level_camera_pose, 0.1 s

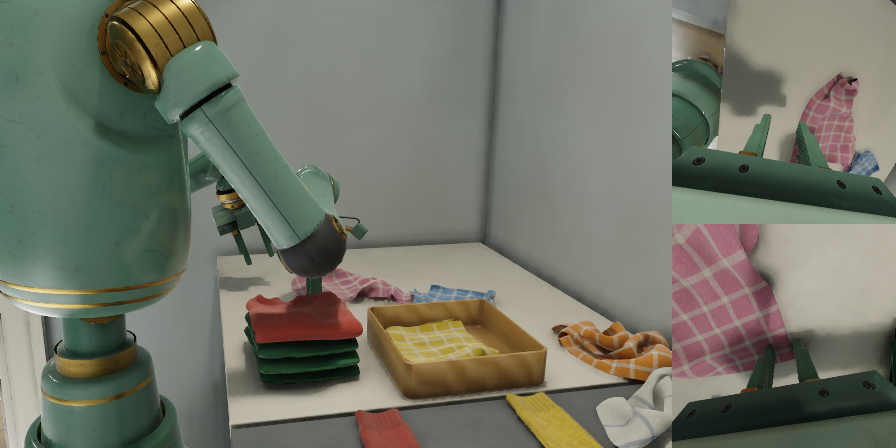R -40 408 1085, -1 100 3, 21 3 -98, 26. L -155 352 1184, 29 94 17, 93 -32 20, 36. Base. Camera 1222, 0 24 97, 100 -1 0
R490602521499600503521503402026 L461588546529594517593468520036 B500500500

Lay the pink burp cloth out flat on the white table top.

R490603522499600503521503402024
